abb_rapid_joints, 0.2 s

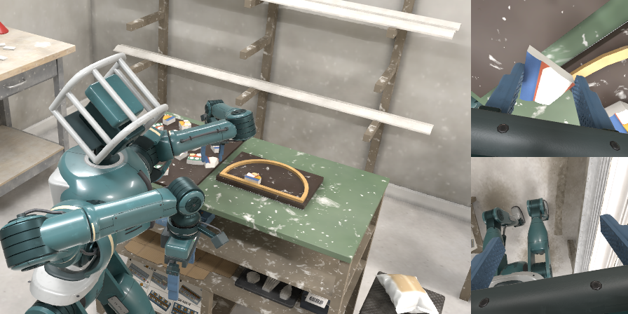R joints -9 128 38 118 -45 91 -135, 321 -265 1137, 0 0 -100, 0 -100 0, 110. L joints 105 24 98 101 79 74 -7, 174 629 910, 0 0 -100, 90 43 0, 55. Torso joints 354. Base. Camera 560 -1143 1965, -14 86 -50, 97 21 8
T_ROB_R: MoveAbsJ [-9.2,128.2,37.5,118.1,-45.4,91.0,-135.4], vmax, fine, tool0;
T_ROB_R: g_MoveTo 110.0;
T_ROB_L: MoveAbsJ [104.9,24.4,97.9,101.0,78.7,73.6,-7.1], vmax, fine, tool0;
T_ROB_L: g_MoveTo 55.4;
Set_torso [354.4];
Set_base [0.0,0.0,0.0];

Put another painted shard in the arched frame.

T_ROB_L: MoveAbsJ [101.9,22.0,98.5,93.7,79.8,76.4,26.6], vmax, fine, tool0;
T_ROB_L: g_MoveTo 46.0;
